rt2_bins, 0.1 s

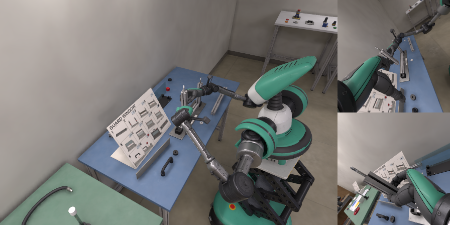R 550 164 1004, -25 95 -16, 97 26 -1, 25, tips 15 26 125, 23 65 125, 7 66 125, -10 43 56, -22 42 51. L 370 354 1072, 13 -22 -97, -52 81 -26, 96, tips 15 12 123, 21 -106 124, 4 -106 125, -13 -107 122, -28 -104 102. Base. Camera -100 958 1791, 54 -53 -65, -71 -70 -1

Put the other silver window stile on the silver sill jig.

0 129 136 112 134 130 129 229 128 128 128 128 128 128 128 128 128 128 128 128 128 128 128 128 128 128 128 128 128 0 128 128 128 128 128 128 128 128 128 128 128 128 128 128 128 128 128 128
